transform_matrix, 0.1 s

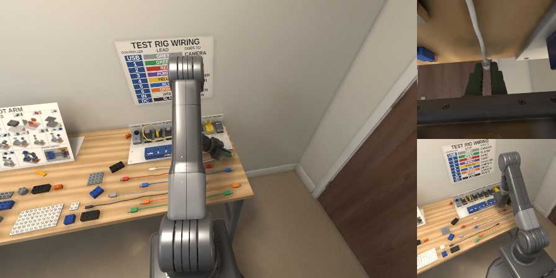R 509 -253 32, -1 -79 -62, 100 -2 0, 11. Base. Head -12 44. Camera -87 -18 755, 70 -15 -70, -21 -98 0
matrix: 0.009 1.000 -0.014 0.509 0.618 -0.017 -0.786 -0.253 -0.786 -0.002 -0.618 0.032; gripper: 0.011
base: 0.000 0.000 0.000
head: -0.209 0.769

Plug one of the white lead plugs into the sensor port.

matrix: 0.012 1.000 -0.011 0.514 0.699 -0.017 -0.715 -0.245 -0.715 0.001 -0.699 0.070; gripper: 0.000
head: -0.207 0.767
